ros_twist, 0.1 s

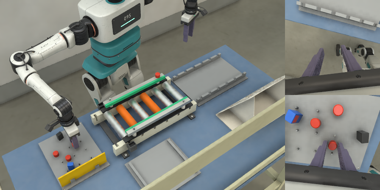R 322 -563 21, 0 0 -100, -97 23 0, 33. L 331 296 159, 0 0 -100, 16 -99 0, 52. Base. Camera 1141 -927 1248, -47 48 -74, 73 68 -2

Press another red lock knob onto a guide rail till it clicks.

right_twist: {linear: {x: 0.000, y: 0.000, z: 0.000}, angular: {x: 0.00, y: 0.00, z: 0.00}}
right_gripper: {position: 0.016}
left_twist: {linear: {x: 0.000, y: 0.000, z: 0.000}, angular: {x: 0.00, y: 0.00, z: 0.00}}
left_gripper: {position: 0.051}
cmd_vel: {linear: {x: 0.000, y: 0.000}, angular: {z: 0.00}}
